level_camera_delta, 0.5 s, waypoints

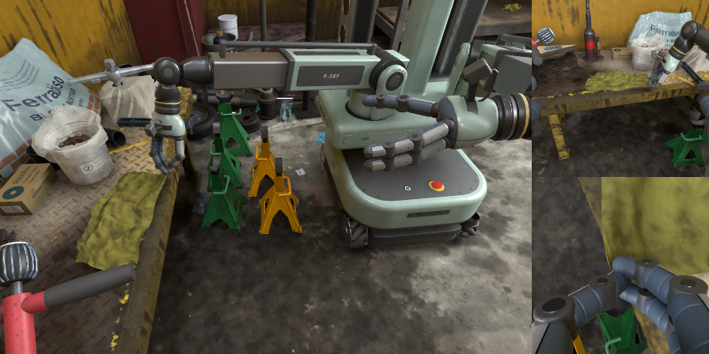R -280 540 630, -14 92 -35, -96 -5 27, 0, tips 0 0 145, 12 2 146, -12 4 147. L 146 265 388, -96 18 20, 20 0 98, 126, tips 0 75 145, 12 -74 147, -12 -74 147. Camera 1024, -3 68 73, 100 4 0

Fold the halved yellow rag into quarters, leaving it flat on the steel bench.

R507510519500500500500t500513492i500489495m500488494 L500500500
